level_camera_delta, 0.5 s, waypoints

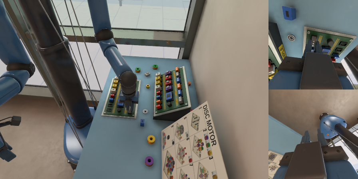R -453 573 243, 0 100 0, -71 0 70, 30. L -27 715 559, 1 100 6, -99 0 12, 15. Base. Camera 761, 0 72 70, 100 0 0

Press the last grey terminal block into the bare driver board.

R501500500500500500500 L501506500500500500485 B500500500
